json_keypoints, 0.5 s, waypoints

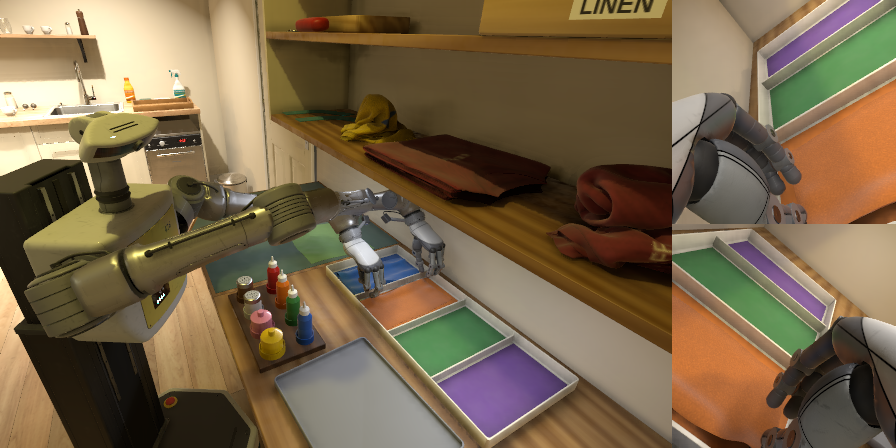R 630 127 62, 7 -10 -99, 58 -81 12, 17, tips 16 34 134, 25 67 136, 6 67 135, -11 44 71. L 804 231 61, 7 -9 -99, -62 78 -11, 16, tips 16 -34 134, 25 -67 135, 7 -67 135, -11 -43 71. Base. Camera 542 -709 699, -1 89 -46, 100 3 2
{"right": {"points": [621.2, 139.2, 181.5, 619.4, 142.3, 60.2, 640.6, 112.6, 64.6], "thumb": [15.8, 34.1, 134.5], "index": [25.4, 67.0, 135.7], "middle": [6.4, 67.0, 134.8], "ring": [-10.7, 43.6, 71.2]}, "left": {"points": [796.0, 241.3, 180.6, 793.2, 244.8, 59.3, 815.7, 216.7, 63.4], "thumb": [15.9, -34.4, 134.5], "index": [25.2, -66.8, 135.4], "middle": [6.9, -66.8, 135.2], "ring": [-10.6, -43.4, 71.2]}, "base": [0.0, 0.0, 0.000]}

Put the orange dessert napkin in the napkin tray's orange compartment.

{"right": {"points": [616.1, 122.8, 198.9, 608.4, 133.0, 78.1, 629.6, 103.1, 79.9], "thumb": [15.6, 33.8, 134.4], "index": [25.6, 66.7, 135.4], "middle": [6.4, 67.1, 134.8], "ring": [-10.6, 43.3, 71.0]}, "left": {"points": [804.6, 233.6, 193.3, 796.3, 244.0, 72.6, 818.9, 215.8, 74.1], "thumb": [15.7, -34.5, 134.5], "index": [25.2, -67.0, 135.5], "middle": [6.9, -67.4, 135.5], "ring": [-10.6, -43.5, 70.8]}, "base": [0.4, -0.4, 0.000]}
